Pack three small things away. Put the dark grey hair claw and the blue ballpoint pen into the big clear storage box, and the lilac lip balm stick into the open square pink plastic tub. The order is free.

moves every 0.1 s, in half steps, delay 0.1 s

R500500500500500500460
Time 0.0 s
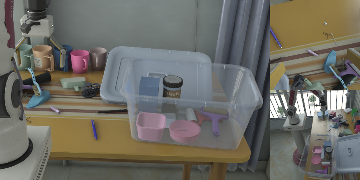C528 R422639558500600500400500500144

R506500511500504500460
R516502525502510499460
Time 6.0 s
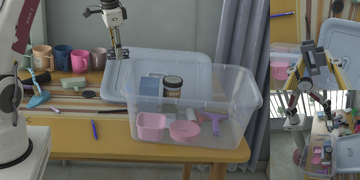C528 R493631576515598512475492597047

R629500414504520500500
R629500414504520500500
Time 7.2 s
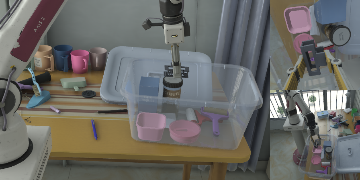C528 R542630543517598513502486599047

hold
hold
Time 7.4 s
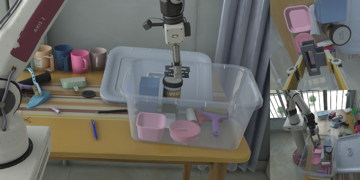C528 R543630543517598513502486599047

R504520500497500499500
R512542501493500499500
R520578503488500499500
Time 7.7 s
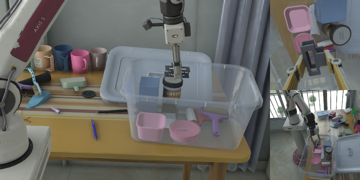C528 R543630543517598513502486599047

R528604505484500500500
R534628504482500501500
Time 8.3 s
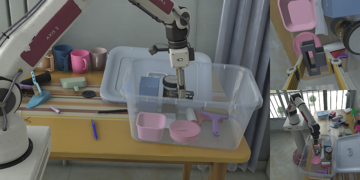C528 R550657544517599500502499600047

R518602499
R513578500
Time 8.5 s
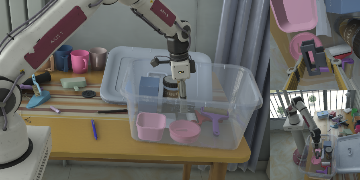C528 R552667544517599499502500600047

R511560499
R506538499
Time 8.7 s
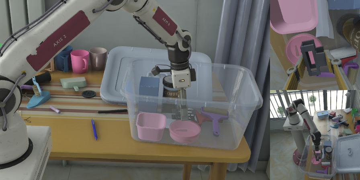C528 R553675544517598500502500600047

hold
hold
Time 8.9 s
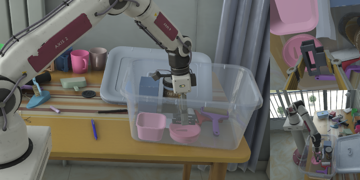C528 R554678544518598500502500600047

R500502500
hold
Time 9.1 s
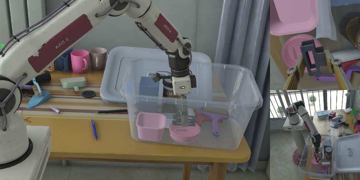C528 R554679544518598500502500600047

hold
R500500500500500500511
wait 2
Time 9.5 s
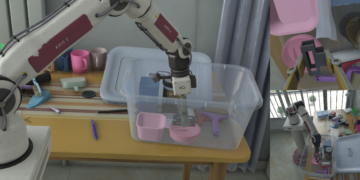C528 R554679544518598500502500600047

hold
hold
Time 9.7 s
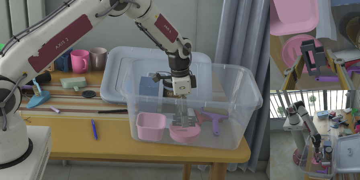C528 R554679544518598500502500600058

hold
R498488501
R496470500
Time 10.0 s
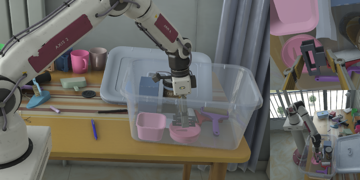C528 R554679544518598500502500600058

R489440501
R484410500
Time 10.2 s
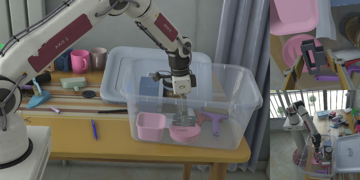C528 R554678544518598500502500600058

R479382500498496501500
R475364500497488504500
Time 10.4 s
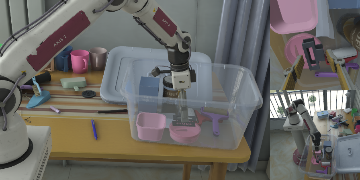C528 R553672544518598500502500600058

R473356501497476504500
R473354501498464501500
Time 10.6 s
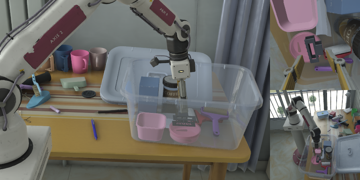C528 R551662544518598500500500600058

R463360499500456500500
R445372496501452497500
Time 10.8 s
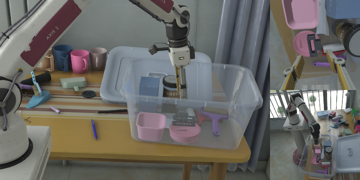C528 R549650544517599501491501600058

R418398487500450500500
R389434480496450505500
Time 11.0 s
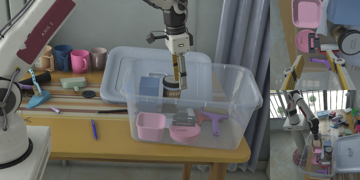C528 R545639544517598504478500598058

R370466475491450509500
R359488472490450510500
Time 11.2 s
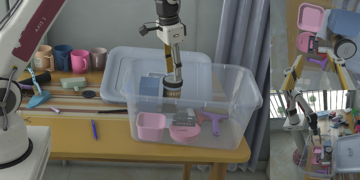C528 R537632543517598506465501594058

R356496469492450511500
R351500469496450509500
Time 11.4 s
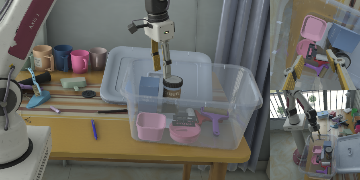C528 R527630541514599505452502588058

R351500469497450506500
R351502469498448505500
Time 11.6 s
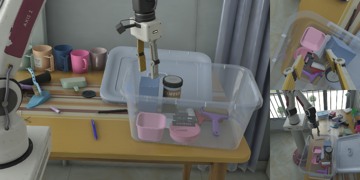C528 R515630538511599505441502580058

R351502469498448505500
R351502469498448505500
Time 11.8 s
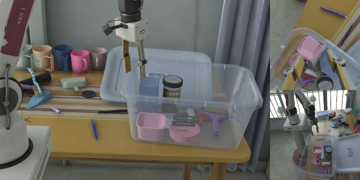C528 R503630536509599506430502571058

R353510473500448504500
R358526477500448504500
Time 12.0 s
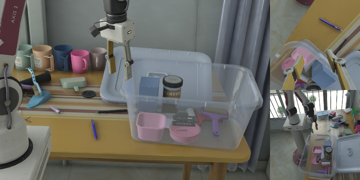C528 R491630533507599507420502560058

R378558489502448504500
R412592505502448504500
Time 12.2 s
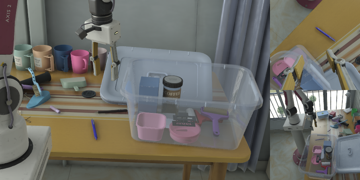C528 R480632531506599508412501548058

R453620519502448504500
R488634529502450504500
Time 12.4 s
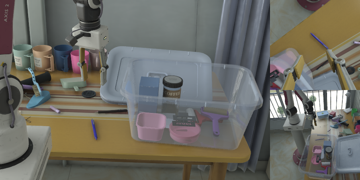C528 R471638531504599509406501535058

R511640533503450501500
R519642535504450500500
